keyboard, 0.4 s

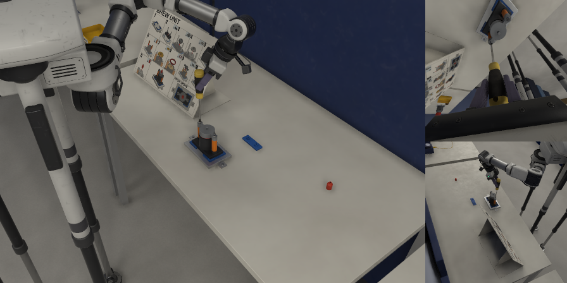R -36 729 1102, -52 85 6, -11 1 -99, 33. Base. Camera 988, 0 66 75, 100 0 0

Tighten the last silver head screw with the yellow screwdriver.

> r3 w2 q7 x33
